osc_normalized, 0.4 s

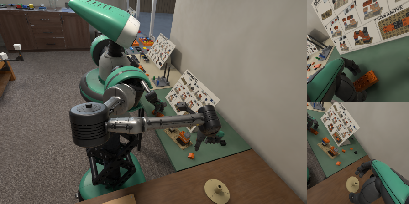R 239 -474 352, -7 -2 -100, 91 40 -7, 50, tips 15 14 125, 23 79 126, 6 79 125, -10 40 66, -21 39 59. L 346 71 34, 0 0 -100, -87 -49 0, 50, tips 15 -14 124, 24 -79 125, 7 -79 125, -10 -40 66, -21 -39 59. Base. Camera -170 -791 884, 38 70 -60, 91 -39 11

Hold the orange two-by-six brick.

[0.000, 0.000, 0.000, 0.000, 0.000, 0.000, -0.05, 0.000, 0.000, 0.000, 0.000, 0.000, 0.000, 0.000, 0.000, 0.000, 0.000, 0.000, 0.000, 0.000, 0.000, 0.000, 0.001, 0.006, -0.058, 0.000, 0.000, 0.000, -0.05, 0.000, 0.000, 0.000, 0.000, 0.000, 0.000, 0.000, 0.000, 0.000, 0.000, 0.000, 0.000, 0.000, 0.000, 0.000, 0.000, 0.000, 0.000]
